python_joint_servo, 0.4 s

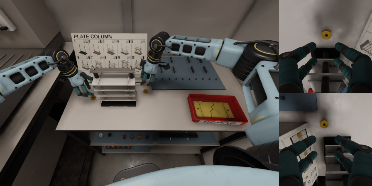R joints 91 42 -99 88 -82 71 59, 537 -152 115, 5 22 -97, -97 25 1, 35, tips 19 -26 131, 19 26 131, -19 26 131, -19 -26 131. L joints 86 33 -98 68 -74 74 19, 563 150 82, -7 -26 -96, 97 -24 0, 36, tips 18 26 132, 19 -26 131, -19 -26 131, -19 26 131. Torso joints 764. Base. Camera 127 -18 575, 58 -14 -80, -24 -97 0
right.servo_j([1.597, 0.729, -1.728, 1.538, -1.427, 1.237, 1.029])
right.gripper.move(0.035)
right.move_thumb(0.019, -0.026, 0.131)
right.move_index(0.019, 0.026, 0.131)
right.move_middle(-0.019, 0.026, 0.131)
right.move_ring(-0.019, -0.026, 0.131)
left.servo_j([1.506, 0.568, -1.716, 1.195, -1.298, 1.289, 0.326])
left.gripper.move(0.036)
left.move_thumb(0.018, 0.026, 0.132)
left.move_index(0.019, -0.026, 0.131)
left.move_middle(-0.019, -0.026, 0.131)
left.move_ring(-0.019, 0.026, 0.131)
torso.move(0.764)
base.move(0.000, 0.000, 0.000)

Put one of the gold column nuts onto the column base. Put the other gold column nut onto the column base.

right.servo_j([1.497, 0.725, -1.748, 1.502, -1.471, 1.118, 0.993])
right.move_thumb(0.019, -0.025, 0.131)
right.move_index(0.019, 0.025, 0.131)
left.servo_j([1.477, 0.552, -1.719, 1.170, -1.310, 1.263, 0.292])
